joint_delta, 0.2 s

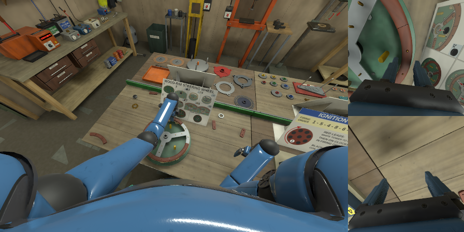R joints 50 -8 121 0 -113 -16, 269 -439 100, 0 0 -100, 56 83 0, 94. L joints -23 36 56 0 -92 -88, 599 -2 77, 0 0 -100, 94 -35 0, 40. Torso joints 789. Base. Camera 101 -1 848, 55 -1 -83, -2 -100 0

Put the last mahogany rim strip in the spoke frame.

R499499502500500501500 L518476578500447477500 B500500500
